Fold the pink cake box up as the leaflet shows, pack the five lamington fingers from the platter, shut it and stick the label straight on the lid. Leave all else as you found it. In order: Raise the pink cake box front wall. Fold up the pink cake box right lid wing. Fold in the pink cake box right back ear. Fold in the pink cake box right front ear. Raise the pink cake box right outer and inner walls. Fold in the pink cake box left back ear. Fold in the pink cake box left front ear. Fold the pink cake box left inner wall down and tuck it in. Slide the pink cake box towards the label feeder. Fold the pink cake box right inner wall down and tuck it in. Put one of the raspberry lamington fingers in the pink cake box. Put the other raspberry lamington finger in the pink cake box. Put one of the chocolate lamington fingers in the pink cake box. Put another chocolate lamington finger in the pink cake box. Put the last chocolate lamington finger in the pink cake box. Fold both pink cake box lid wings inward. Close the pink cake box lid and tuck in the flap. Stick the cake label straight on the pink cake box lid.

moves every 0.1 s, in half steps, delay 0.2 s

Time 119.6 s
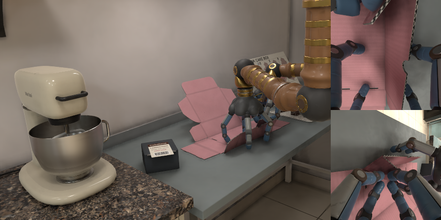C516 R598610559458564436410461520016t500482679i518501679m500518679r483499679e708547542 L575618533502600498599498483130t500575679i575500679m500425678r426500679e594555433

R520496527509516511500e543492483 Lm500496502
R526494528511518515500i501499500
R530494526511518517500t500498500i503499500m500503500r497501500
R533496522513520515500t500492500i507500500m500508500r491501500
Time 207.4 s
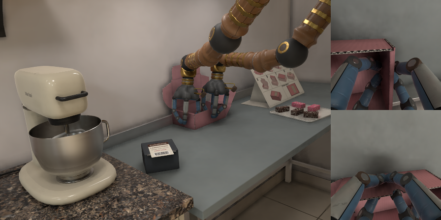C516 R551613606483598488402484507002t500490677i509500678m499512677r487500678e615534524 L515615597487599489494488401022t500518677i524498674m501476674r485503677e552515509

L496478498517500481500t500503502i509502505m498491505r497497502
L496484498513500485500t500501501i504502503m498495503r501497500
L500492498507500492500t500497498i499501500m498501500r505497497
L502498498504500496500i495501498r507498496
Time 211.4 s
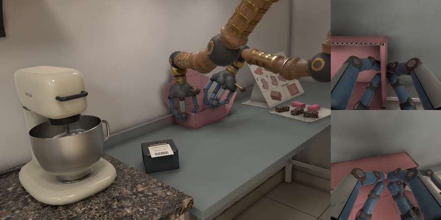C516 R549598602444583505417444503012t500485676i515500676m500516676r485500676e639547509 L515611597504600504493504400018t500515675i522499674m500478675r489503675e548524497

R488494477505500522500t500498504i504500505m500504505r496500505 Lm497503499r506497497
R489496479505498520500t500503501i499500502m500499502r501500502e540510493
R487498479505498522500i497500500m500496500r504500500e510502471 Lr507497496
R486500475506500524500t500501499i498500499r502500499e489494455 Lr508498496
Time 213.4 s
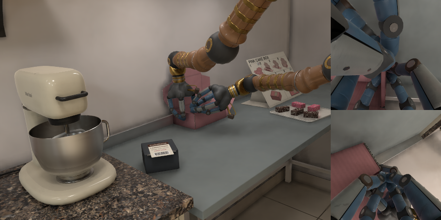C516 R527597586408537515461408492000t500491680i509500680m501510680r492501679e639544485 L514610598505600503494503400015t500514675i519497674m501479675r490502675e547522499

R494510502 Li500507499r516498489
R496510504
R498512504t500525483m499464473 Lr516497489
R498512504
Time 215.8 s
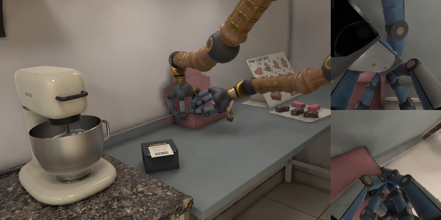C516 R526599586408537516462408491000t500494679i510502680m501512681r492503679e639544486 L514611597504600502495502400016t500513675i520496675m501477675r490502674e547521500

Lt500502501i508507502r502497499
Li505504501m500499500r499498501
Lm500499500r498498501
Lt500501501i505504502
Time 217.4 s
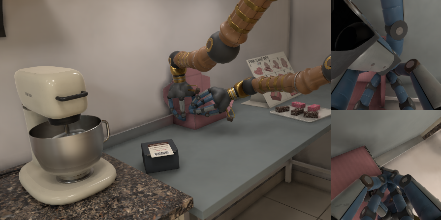C516 R526599586408537516462408491000t500494679i510503680m501512681r492503679e639544487 L514610598504600503495503400022t500516678i521494675m500474677r489501677e547522499

R504518506
hold
R504516506
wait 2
R504516506 Li504504502r500499500
Lt500505500i505504502m499499500r493499501
Lt500512501i507504503m499497501r485499502
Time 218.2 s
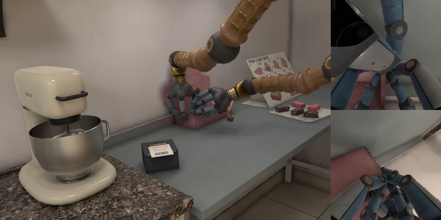C516 R526599586408537516461408491000t500495678i510503680m501513681r492504679e639545487 L514610597504600503495503400022t500516678i521494676m501474677r489501677e547522499

Lt500513501i508504503m499496501r483499502
Li508505503
Li509505503m500498501
R502516506 Li508506502
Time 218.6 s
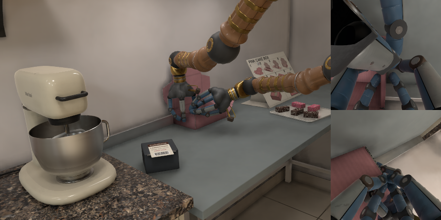C516 R526599585408537515461408491000t500495678i510503680m501513681r492504679e639545487 L515610597504600503495503400036t500527679i524494677m500472678r475500678e547522499

Lt500501500i508507502
Lt500503500i510508501m500498500r497500500
Li510509501
Li510510501
Li510510502
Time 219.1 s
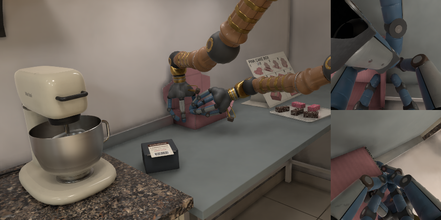C516 R527599585408537516461408491000t500495678i510503680m501513681r492504679e639545486 L514610597504600503495503400040t500530679i528494678m500470679r471500679e547522499

Li509511502
Li509511502
Li508511501
Li508511501
Li507510501
R503514508 Li507510501
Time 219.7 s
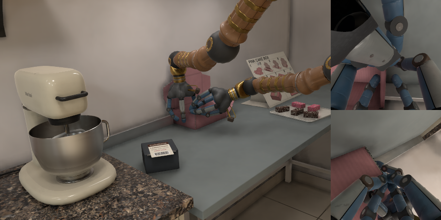C516 R527599585408537516462408491000t500495678i510503680m501513681r492504679e640544486 L514610598504600503495503400044t500532679i532500679m500468679r468500679e547521500

R504508506
R506502506
R506496506m499462472
R514492505 Li504507501
R526488504e496498502 Li502506501
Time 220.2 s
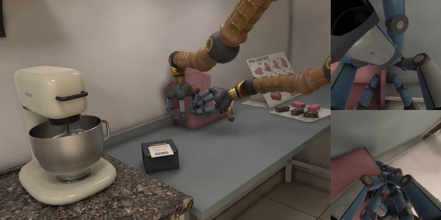C516 R527599585408537516461408491000t500493679i510502680m501512681r492503679e640544485 L514611598504600503495503400044t500532679i534502679m500468679r468500679e547522499

R530488504m499463473e488494497 Li499504500
R520494501 Li498503499
Li497502499
Li497501499
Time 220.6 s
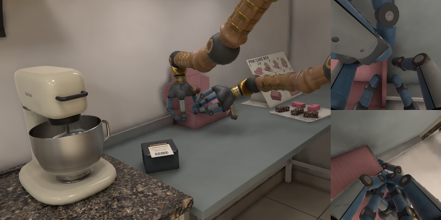C516 R531597585408537515461408491000t500492679i510501680m501512680r492502679e639543483 L515610598504600503494503400044t500532679i538506680m500468679r468500679e548523498

Li497500499
R512498501496498500500t500520487i470499479m499469479r528498480 L502496498i497500499
R532496500492496499500t500524484i466499475m499465475r533498476e501502510 L502492498500500502500i498499500
R554496499486492497500t500522486i468499477m499467477r530498478e499502512 L502486500498500502500t500499500i498495500r501500500
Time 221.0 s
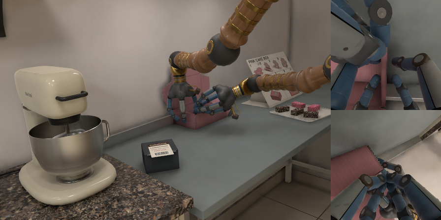C516 R532597585408537514461408491000t500492679i510501680m501511680r492502679e639543483 L515611597504600504493504400044t500532679i534506679m500468679r468500679e548523498

R572494497478488497500t500512491i481499486m500480486r518498487 L504480500496500502500i499494500
R582492503472484494500t500501497i496499495m500494495r503498496 L502476500496500504500
R587488508469482492500t500492499i508499499m500506499r491499499 L502474500496500504500
R587486512469482490500t500497500i502499500m500501500r497499500 L502470502496500502500t500499499i498499499m500502499r503500499
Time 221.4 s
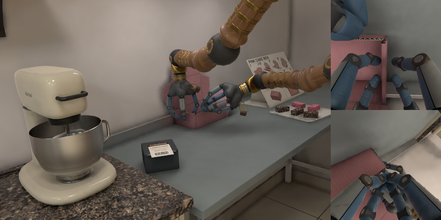C516 R542597585408540506460408499000t500491680i510501680m500511680r491501680e640544484 L515608597503600502493502400043t500531679i532502679m500468679r469500679e548523498

R583482517469480490500t500493500i506500500m500506500r493500500 L502468502t500496498i493500497m500507497r507500497
R581482515469480488500t500496500m500504500r496500501 L504468500t500499500i499500500m500502500r502500500
R581486515469480488500t500491500i509500500m500509500r491500500 L504472500t500497499i495500498m500505498r505500498
R569490512473484492500t500498500i504500500m500503500r497500500 L506480502t500494497i492500496m500508496r508500496
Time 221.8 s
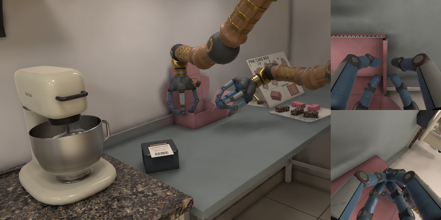C516 R560594587412545485453413514009t500486679i514500679m500514679r486500679e647549497 L515602598501600500493500400040t500530678i530500678m500470678r471500678e547522499

R547494509484490493500t500494500i507500500m500507500r493500500 L506490502t500501501i502500501m500498501r497500501
R526496504492494497500t500490500i510500500m500510500r490500500e555510547 L504496502
R516496503494494498500t500486500i514500500m500515500r485500500 L502498500
R514496503496496496500t500489500 L504496500t500502501
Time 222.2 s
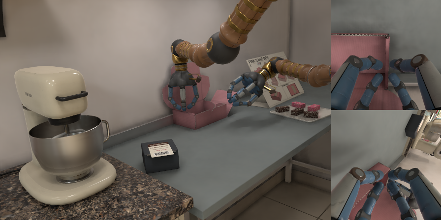C516 R574592590418548468444421524022t500479679i521500679m500521679r479500679e660553512 L516598599501600500493500400029t500525676i523500675m500477675r478500675e547522499

R520500501496498496500 L506496500
R520500497496496498500 L504496502
R518498499496496498500e627492578 L504498500
R520496503494498498500e599486572 L506496502
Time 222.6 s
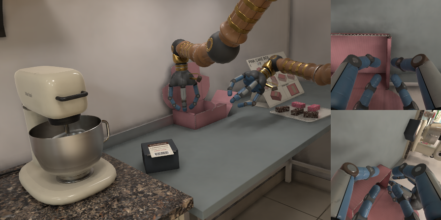C516 R578591592421549463441423525049t500465679i534500679m500534679r466500678e672555520 L517597599501600500493500400040t500530679i530500678m500471678r470500679e548522500

R518494505494498498500
R518494507494496496500t500496500i505500500m500504500r496500500e539484550 L502498500
R531494516490492493500 L504500502
R544492527487490489500t500499500i501500500m500501500r499500500e556464599 L508500505
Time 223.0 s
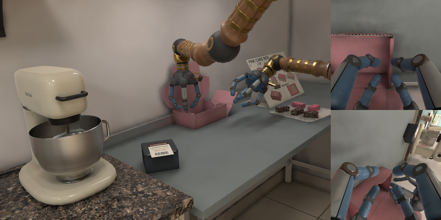C516 R582591593423549459438426527051t500465679i535500679m500535679r465500679e692553533 L518597600501600500493500400040t500530679i530500678m500470679r470500679e548521500

R546490531487490491500t500496500i504500500m500504500r496500500 L510504505
R542492529488490493500i504500500r496500500 L508508503
R525494516490494495500 L504508500
R508496503
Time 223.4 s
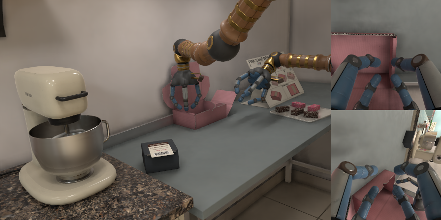C516 R590590598430551450431433529057t500462679i538500679m500538679r462500679e702546550 L519598602501600500493500400040t500530679i530500678m500470679r470500679e548520502

hold
hold
hold
hold
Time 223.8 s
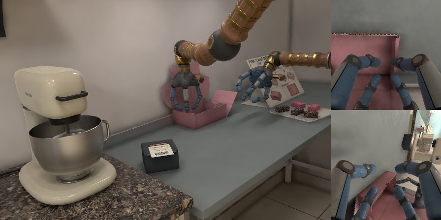C516 R593590600433550445429436530064t500458679i542500679m500542679r458500679e704544555 L519599602501600500493500400040t500530679i530500678m500470679r470500679e549520502

L502502498
L504506498
L502508498
L502514496500500500500r499499500
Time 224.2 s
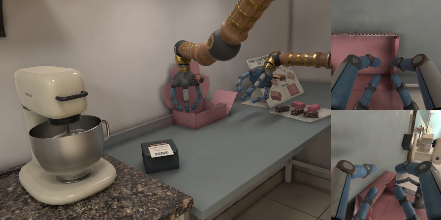C516 R594590600433550445429436530064t500458679i542500679m500542679r458500679e704544555 L520599602501600500493500400040t500530679i530500678m500470679r470500679e549520502

L502518496
L500520496
L500520496t500501501r499500501
L500520496
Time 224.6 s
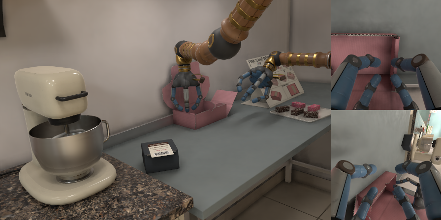C516 R594589600433550445429436530064t500458679i542500679m500542679r458500679e703544555 L520600602500600499493499400039t500529678i530500678m500470679r470500678e549519503

Lt500502501r498500502
hold
hold
L502508494m500501500
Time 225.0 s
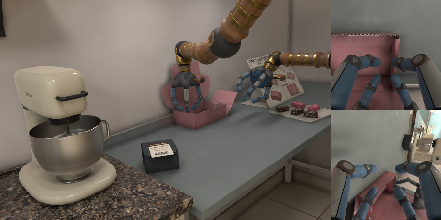C516 R594590600433550445429436530064t500458679i542500679m500542679r458500679e703544555 L520600602500600498494498400040t500530678i530500678m500470679r470500678e549518504

L502496496t500498499i495500498m500505498r503499499
L506492500504500496500t500494498i491500496m500510496r508500497
L514492505506500494500t500493497i490500496r510499496
L523496513509500491500t500502502i504500502m500495502r497500502
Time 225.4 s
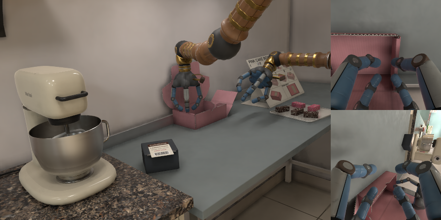C516 R593590601433550445429436530064t500458679i542500679m500542679r458500679e704544555 L520600603500600499493499400037t500530678i528500678m500473678r471500678e549519503

L531506518509500489500t500505502
L529524518509500489500
L525536516509500491500r497500501
L517542511509500491500
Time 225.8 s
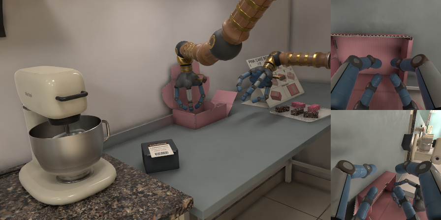C516 R594589600433550445429436530064t500458679i542500679m500542679r458500679e704544555 L526601607507600505494505400038t500529679i528500678m500472678r472500679e550520503

L512540507509500491500
L506540504508500494500
L504538500506500496500
L502528498506500496500
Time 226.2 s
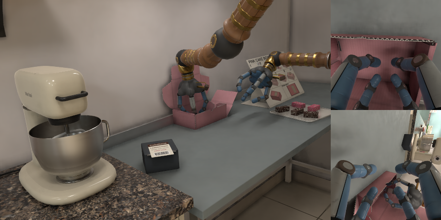C516 R593590600433550445429436530064t500458679i542500679m500542679r458500679e704544555 L529610610513599510494511401041t500530679i530500679m500470679r470500679e552519505

L502522498
L502516496
L502512496
L500508494
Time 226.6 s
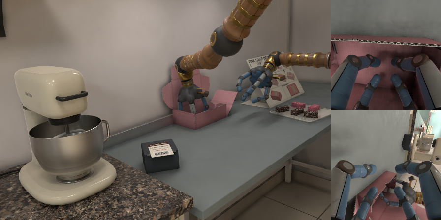C516 R593590600433550445429436530064t500458679i542500679m500542679r458500679e704544555 L530617611516598513494514401041t500530679i530500679m500470679r470500679e552517507

L500506494
Lt500501501
Lr498501501
Lt500502502
L497506490
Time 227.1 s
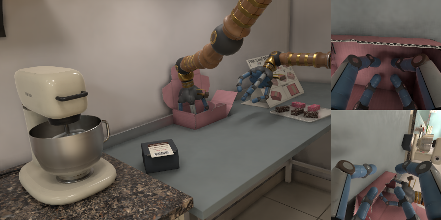C516 R594590600433550445429436530064t500458679i542500679m500542679r458500679e704544555 L530618611516598513495514401039t500529678i530500679m500470679r471499678e552516508

L491506481r497501501
L480506469t500504502
L473506456
L470506442t500506502
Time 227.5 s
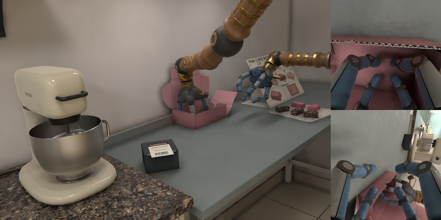C516 R594590600433550445429436530064t500458679i542500679m500542679r458500679e704544555 L529618609516598513495514401038t500527678i530500679m500470679r471499678e552518506

L470506432502502498500r497502501
L469506426t500506502
L471506420500502498500t500506503r497501502
L478506411
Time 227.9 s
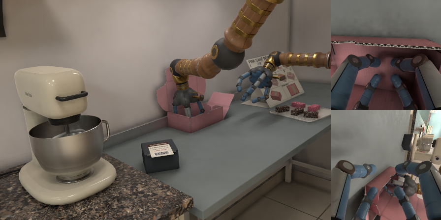C516 R593590600433550445429436530064t500458679i542500679m500542679r458500679e704544555 L522617598516598514494515401039t500529678i530500679m500470679r470500678e550527495

R502500496 L484506407500504498500t500506503
R503512488498500502500i499500500r501500500 L492506404
R503526478496502504500t500502500i497500500m500498500r502500500 L498506406500504498500
R502540468494504506500t500504498i494500498m500494498r506500498 L508508407r499501500
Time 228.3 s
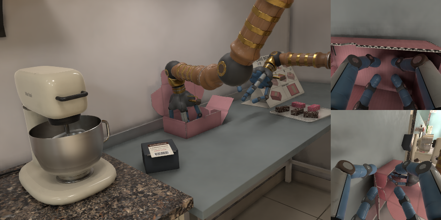C516 R594590600432549445429436530064t500458679i542500679m500542679r458500679e704544555 L517617580516598513492515401041t500530679i530500679m500470679r469500680e552537479

R504546462492504506500t500502500i498500500m500498500r501500500 L514508407498504498500
R501548458491504509500t500503499i496500499m500496499r504500499 L522508408498504498500t500505501
R497546460491506509500t500508498i488500496m500488496r512500496 L529506414500504498500r499500500
R493540460491506509500t500503501i497500501m500498501r503500501 L533506420500504498500
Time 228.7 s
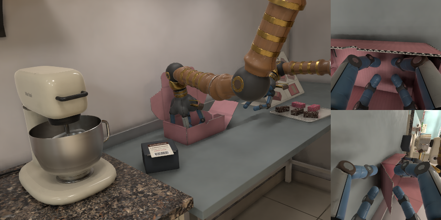C516 R594599593428543445433434535058t500461678i539500678m500538678r461500678e701547548 L519617560516598513489515402041t500530679i530500679m500470679r469501679e560546463

R489532461491504509500t500502499i497500499m500496499r503500499 L533506426r500499500
R482524465492502506500t500508497i489500496m500489496r510500496 L530506436498502498500
R474516470t500501500i499500500m500499500r500500501 L527506448r501499500
R472508476498500500500t500506498i491500497m500492497r508500497 L520506463500502498500r501500500
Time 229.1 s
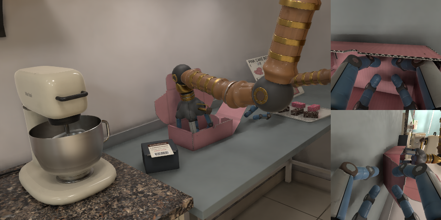C516 R592607585423533445440433543048t500465677i533500677m500533677r467500677e697551539 L526617545517598512487515402042t500531679i530500679m500470679r469500679e571552451

R475502482t500495503i509500504m500509504r493500504 L512506475
R483500489500500500500i507500503 L507506486t500503502
hold
Rt500498501
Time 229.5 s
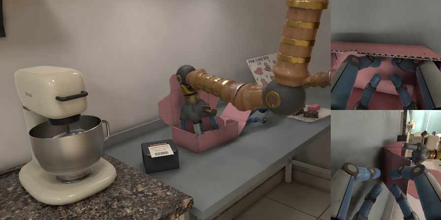C516 R586609581423531444441433545041t500468677i529500676m500529676r470500676e693552537 L529617538517598512486514402041t500531679i530500679m500470679r470500679e577554445

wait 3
R500498496r499500500
hold
Lt500505502
R502498496
Lr499501500
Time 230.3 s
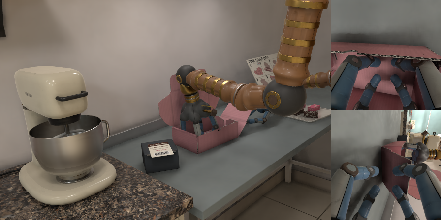C516 R586609581423531444441433544050t500465679i535500679m500535679r465500679e693552537 L529617538517598511486514402040t500530679i530500679m500470679r470500679e577554445

hold
R494498496500500502500t500499500i502500500m500501500r499500500 L504506496
R484496497 L504510496
R472492496498500502500t500497500i504500500m500503500r497500500 L504512496
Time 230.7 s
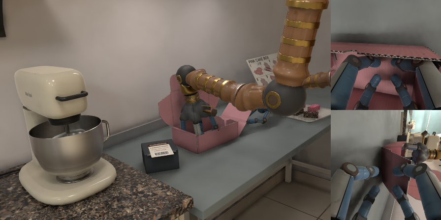C516 R586609580423531444441433544050t500465679i535500679m500535679r465500679e693552536 L529617538517598511486514402040t500530679i530500679m500470679r470500679e577554445

R459488493496500504500t500497500
R457482485496500506500t500496500i504500500m500504500r496500500
R458474477496500506500 Lt500506502
R460470470496502506500t500497500i503500500m500503500r497500500
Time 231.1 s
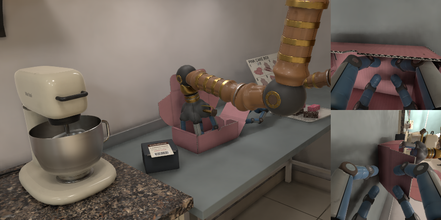C516 R580607580423528443442432545055t500463679i538500679m500537679r463500679e692551540 L529617538517598511486513402040t500529678i530500679m500470679r470500678e577554445

R456470463494500506500 Lt500506503
R454476463494500506500t500498500i502500500m500503500r498500500e475506480 Lt500506503
R456482465496500506500
R462488468502500500500 Lt500507503r499501501
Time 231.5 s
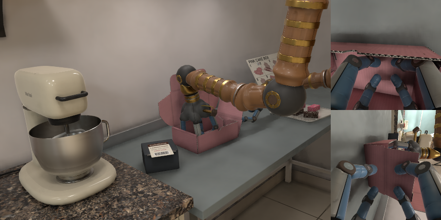C516 R571602574422523442445431548062t500459679i541500678m500540679r459500679e688552538 L529617538517598511486513402040t500530678i530500679m500470679r470500678e577554445

R472496476509502489500 L504510496
R483500483513502483500
R487500487515500481500
R489500489515500479500
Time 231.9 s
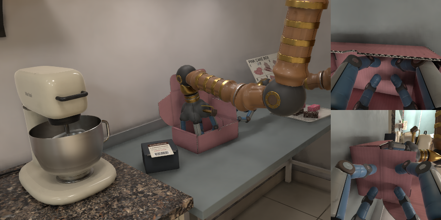C516 R563600568422525443444431547064t500458679i542500678m500542678r458500679e684553532 L529617538517598511486513402040t500530678i530500679m500470679r470500678e577554445

R489502491515500479500 Lt500507503r499501501
R491502491515500481500i500499501
R491502489515500481500m499500501 Lt500508503
R491502489517500479500
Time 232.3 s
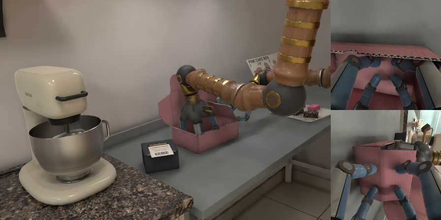C516 R560600566427542446434436540065t500458679i543500678m501542678r458500679e684554530 L529617538517598511486514402040t500530678i530500679m500470679r470500679e577554445

R491502489517500479500
R493502490515500479500 Lt500508504
R495504492513500481500
R495504492513500483500i500498500
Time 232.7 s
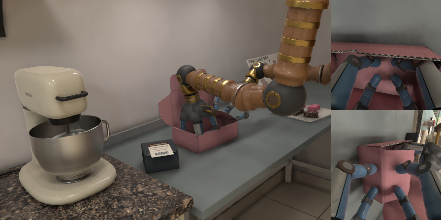C516 R559601565434558452425442533065t500458679i542501679m500542679r458500679e685553532 L529617538517598511486514402041t500530678i530500679m500470679r470500679e577554445

R498502494511500487500m499500499 Lr498500501
R500502496505500492500
hold
hold
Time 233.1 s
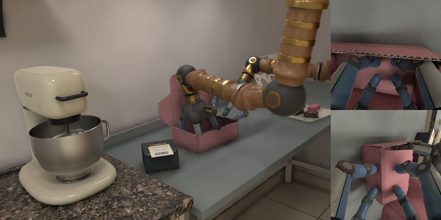C516 R558602565441569458419449528065t500458679i542500679m500542679r458500679e685553534 L529617538517598511486514402040t500530679i530500679m500470679r470500679e577554445

R498502494507500490500 Lt500509503
R495502492515500483500i500498500m501500500 Lr498501501
R495502492513500485500m501500501
R500502494505500492500
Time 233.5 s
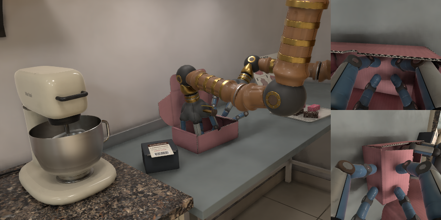C516 R558602564445573460417452527065t500458679i543501679m499542678r458500679e684553535 L529617538517598511486514402040t500530679i530500679m500470679r470500679e577554445

Lt500508503
Ri501498501
hold
hold
